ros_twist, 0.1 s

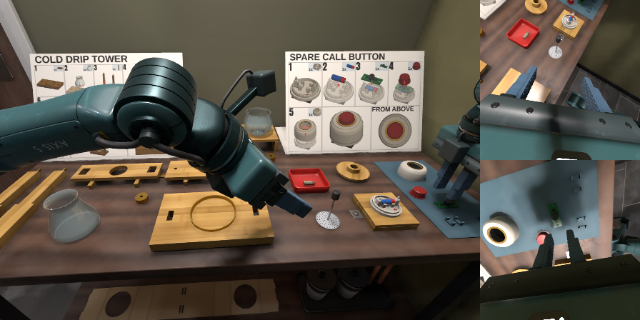R 450 -453 57, 0 -5 -100, -100 0 0, 24. L 363 -80 147, 25 -66 -71, -94 -34 0, 78. Base. Camera 118 -4 364, 83 -4 -56, -4 -100 0

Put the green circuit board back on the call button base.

right_twist: {linear: {x: 0.016, y: -0.086, z: -0.064}, angular: {x: 0.17, y: 0.03, z: 0.01}}
right_gripper: {position: 0.024}
left_twist: {linear: {x: 0.000, y: 0.000, z: 0.000}, angular: {x: 0.00, y: 0.00, z: 0.00}}
left_gripper: {position: 0.078}
cmd_vel: {linear: {x: 0.000, y: 0.000}, angular: {z: 0.00}}
